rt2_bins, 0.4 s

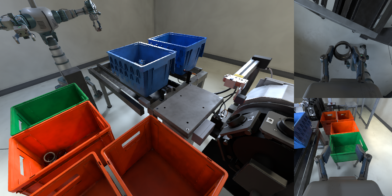R 618 -427 1047, 84 -40 -37, -43 -90 0, 72. L 502 297 980, 21 0 -98, 0 -100 0, 53. Base. Camera 1731 -793 1212, -40 66 -63, 88 48 -6

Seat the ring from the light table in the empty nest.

0 128 128 128 128 128 128 62 128 128 128 128 128 128 139 117 74 134
